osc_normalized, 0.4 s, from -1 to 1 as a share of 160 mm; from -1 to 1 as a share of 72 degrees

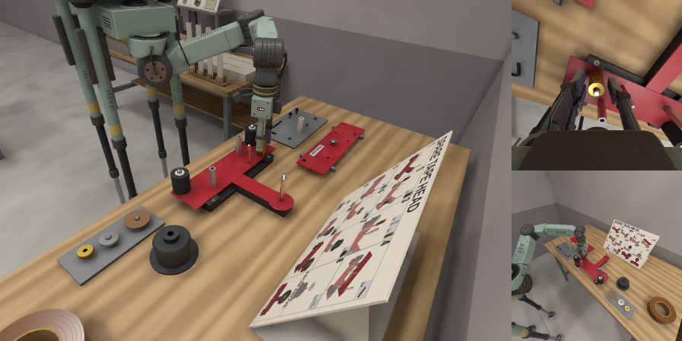R 681 77 76, 0 0 -100, 56 -83 0, 37. Base. Camera 1178 -444 522, -56 56 -61, 68 73 5

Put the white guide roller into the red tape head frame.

[0.000, 0.000, 0.060, 0.000, 0.000, 0.000, 0.37, 0.000, 0.000, 0.000]
